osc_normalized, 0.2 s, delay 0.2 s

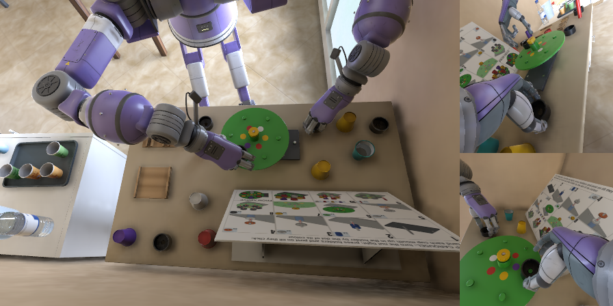R 529 12 105, -22 28 -93, 77 64 1, 63, tips 16 6 124, 23 83 126, 5 84 125, -10 41 63. L 460 264 22, 0 0 -100, -50 87 0, 46, tips 15 -16 124, 24 -78 126, 6 -76 125, -10 -40 66. Camera 782 15 721, -39 -4 -92, 20 97 -13

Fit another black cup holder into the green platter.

[0.000, 0.000, 0.000, 0.000, 0.000, 0.000, -0.24, 0.000, 0.000, 0.000, 0.000, 0.000, 0.000, 0.000, 0.000, 0.000, 0.000, 0.000, 0.000, 0.000, 0.000, 0.000, 0.000, 0.000, 0.000, 0.14, 0.000, -0.004, -0.003, 0.000, 0.013, 0.000, 0.001, 0.003, -0.002, 0.000, 0.000, 0.000]
